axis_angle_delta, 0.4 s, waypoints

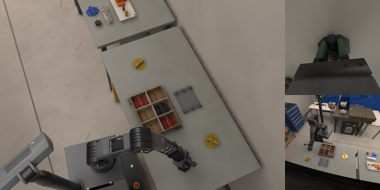R -77 -466 27, -36 -43 -83, -77 63 0, 30. Base. Camera -243 -131 1613, 38 -12 -92, -26 -97 2

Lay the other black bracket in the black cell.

position: 0.0 0.0 -0.1; rotation: -0.98 0.21 -0.03 0.1; gripper: 0.0
base: 0.0 0.0 0.0
